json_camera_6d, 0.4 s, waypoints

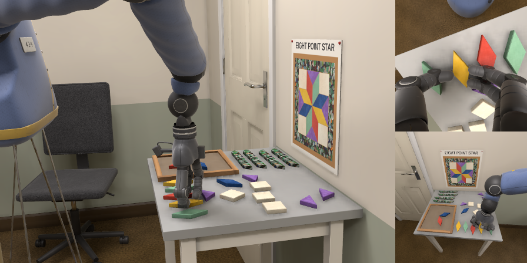R -24 186 1138, 5 97 23, 22 -23 95, 27, tips 0 -26 159, 15 23 161, -15 23 160. Base. Camera 446, -4 -97 -22
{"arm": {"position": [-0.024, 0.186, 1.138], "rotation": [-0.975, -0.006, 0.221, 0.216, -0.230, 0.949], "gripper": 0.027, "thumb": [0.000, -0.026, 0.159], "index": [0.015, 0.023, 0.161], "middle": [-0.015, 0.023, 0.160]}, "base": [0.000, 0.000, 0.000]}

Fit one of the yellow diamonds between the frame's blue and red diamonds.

{"arm": {"position": [-0.024, 0.180, 1.137], "rotation": [-0.975, -0.006, 0.221, 0.216, -0.230, 0.949], "gripper": 0.012, "thumb": [0.000, -0.020, 0.157], "index": [0.015, 0.018, 0.158], "middle": [-0.015, 0.020, 0.158]}, "base": [0.000, 0.000, 0.000]}
